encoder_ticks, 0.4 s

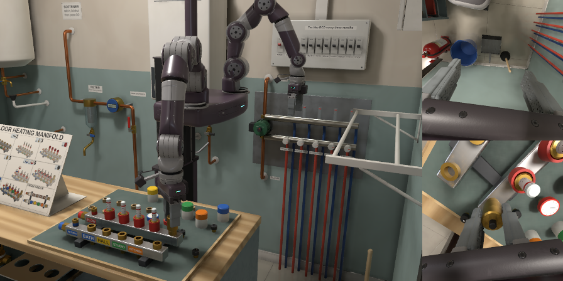R joints 65 50 33 72 0 26 -124, 241 -582 969, 0 0 -100, -85 52 0, 31. L joints 15 1 32 120 0 27 -15, 323 256 1154, 0 0 -100, 0 100 0, 94. Torso joints 908. Base. Camera 847 -1415 1505, -48 83 -28, 87 50 0
2790,2612,2418,2867,2045,2344,642,31,2215,2064,2409,3417,2049,2351,1880,94,908,0,0,2048

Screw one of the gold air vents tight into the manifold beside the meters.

2793,2610,2419,2870,2053,2339,1185,0,2215,2064,2409,3417,2049,2350,1880,94,908,0,0,2048
